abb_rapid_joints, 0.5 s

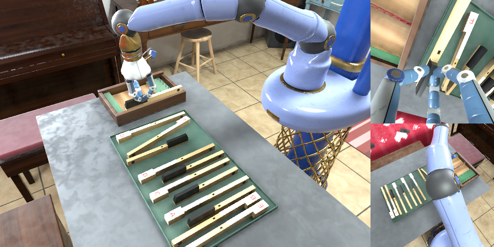R joints 1 60 -43 58 36 78 -124, 611 -203 140, -8 1 -100, 5 100 1, 4, tips 0 -13 145, 7 6 143, -2 7 145. Torso joints 542. Base. Camera 878 526 675, -39 -65 -65, -86 52 0
MoveAbsJ [0.7,59.6,-43.2,58.0,35.7,78.5,-124.3], vmax, fine, tool0;
g_MoveTo 3.9;
Set_thumb [0.0,-13.5,145.1];
Set_index [7.3,5.9,143.3];
Set_middle [-2.0,6.6,144.8];
Set_torso [542.2];
Set_base [0.0,0.0,0.0];

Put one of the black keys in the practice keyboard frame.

MoveAbsJ [4.4,60.6,-48.0,60.1,45.7,82.4,-90.7], vmax, fine, tool0;
g_MoveTo 36.1;
Set_thumb [0.0,17.0,123.6];
Set_index [-23.4,-13.4,112.3];
Set_middle [29.9,-16.6,108.2];
Set_torso [543.3];
